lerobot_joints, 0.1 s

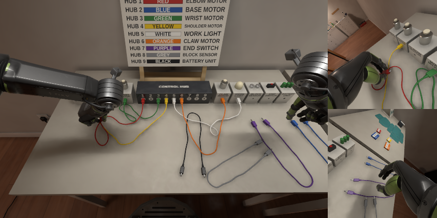R joints 122 71 -128 120 -112 104 -44, 384 -429 145, 3 0 -100, -1 -100 0, 23, tips 15 28 125, 24 66 126, 6 65 126, -10 41 66, -21 39 60. L joints 102 36 -122 117 -110 97 -13, 430 239 67, 14 -1 -99, -12 -99 0, 6, tips 13 -35 125, 26 -55 126, 6 -57 125, -10 -43 56, -22 -42 51. Torso joints 389. Base. Head 0 52. Camera 97 -1 550, 62 0 -79, 0 -100 0
{"right_j1.pos": 121.7, "right_j2.pos": 71.3, "right_j3.pos": -128.1, "right_j4.pos": 120.5, "right_j5.pos": -112.2, "right_j6.pos": 104.1, "right_j7.pos": -44.2, "right_grip.pos": 23, "right_thumb_x.pos": 14.6, "right_thumb_y.pos": 27.9, "right_thumb_z.pos": 124.5, "right_index_x.pos": 23.5, "right_index_y.pos": 65.5, "right_index_z.pos": 125.6, "right_middle_x.pos": 5.9, "right_middle_y.pos": 65.4, "right_middle_z.pos": 125.8, "right_ring_x.pos": -9.7, "right_ring_y.pos": 40.6, "right_ring_z.pos": 66.2, "right_little_x.pos": -21.0, "right_little_y.pos": 38.9, "right_little_z.pos": 59.9, "left_j1.pos": 102.1, "left_j2.pos": 35.9, "left_j3.pos": -122.5, "left_j4.pos": 116.6, "left_j5.pos": -109.6, "left_j6.pos": 97.1, "left_j7.pos": -12.6, "left_grip.pos": 6, "left_thumb_x.pos": 13.2, "left_thumb_y.pos": -35.2, "left_thumb_z.pos": 124.6, "left_index_x.pos": 25.5, "left_index_y.pos": -55.0, "left_index_z.pos": 126.1, "left_middle_x.pos": 5.7, "left_middle_y.pos": -56.7, "left_middle_z.pos": 125.4, "left_ring_x.pos": -10.0, "left_ring_y.pos": -43.1, "left_ring_z.pos": 55.9, "left_little_x.pos": -21.8, "left_little_y.pos": -41.8, "left_little_z.pos": 51.0, "t1.pos": 388.6, "forward.pos": 0.0, "left.pos": 0.0, "turn_left.pos": 0.0, "pan.pos": 0.0, "tilt.pos": 51.9}

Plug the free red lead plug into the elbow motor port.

{"right_j1.pos": 121.7, "right_j2.pos": 71.2, "right_j3.pos": -128.1, "right_j4.pos": 120.4, "right_j5.pos": -112.2, "right_j6.pos": 104.1, "right_j7.pos": -44.2, "right_grip.pos": 23, "right_thumb_x.pos": 14.7, "right_thumb_y.pos": 27.6, "right_thumb_z.pos": 124.8, "right_index_x.pos": 23.4, "right_index_y.pos": 66.0, "right_index_z.pos": 125.7, "right_middle_x.pos": 5.9, "right_middle_y.pos": 65.3, "right_middle_z.pos": 124.9, "right_ring_x.pos": -9.8, "right_ring_y.pos": 40.8, "right_ring_z.pos": 65.7, "right_little_x.pos": -20.8, "right_little_y.pos": 38.9, "right_little_z.pos": 60.0, "left_j1.pos": 101.7, "left_j2.pos": 35.3, "left_j3.pos": -122.2, "left_j4.pos": 114.4, "left_j5.pos": -108.7, "left_j6.pos": 97.0, "left_j7.pos": -13.4, "left_grip.pos": 0, "left_thumb_x.pos": 17.3, "left_thumb_y.pos": -57.6, "left_thumb_z.pos": 116.5, "left_index_x.pos": 21.6, "left_index_y.pos": -42.5, "left_index_z.pos": 121.2, "left_middle_x.pos": 5.2, "left_middle_y.pos": -46.0, "left_middle_z.pos": 120.4, "left_ring_x.pos": -10.2, "left_ring_y.pos": -42.8, "left_ring_z.pos": 55.8, "left_little_x.pos": -21.4, "left_little_y.pos": -41.4, "left_little_z.pos": 51.1, "t1.pos": 388.6, "forward.pos": 0.0, "left.pos": -0.1, "turn_left.pos": 0.0, "pan.pos": 0.0, "tilt.pos": 51.9}
